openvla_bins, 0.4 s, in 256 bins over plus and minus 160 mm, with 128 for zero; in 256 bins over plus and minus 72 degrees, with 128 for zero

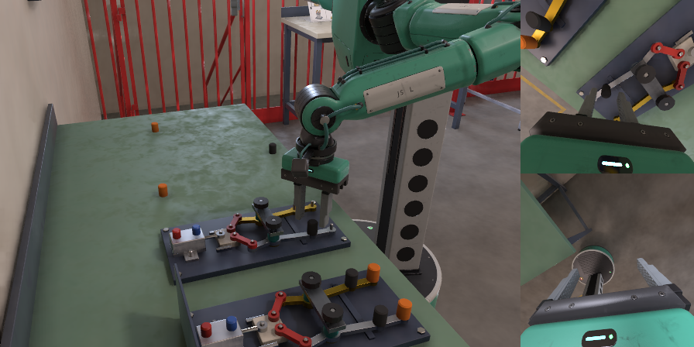R -86 -576 1632, 1 88 47, 3 -47 88, 110. L 96 79 866, 0 89 47, -84 -25 47, 39. Base. Camera 1397, 0 -88 -47

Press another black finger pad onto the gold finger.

128 128 128 128 128 128 255 72 84 160 128 128 128 97 128 128 128
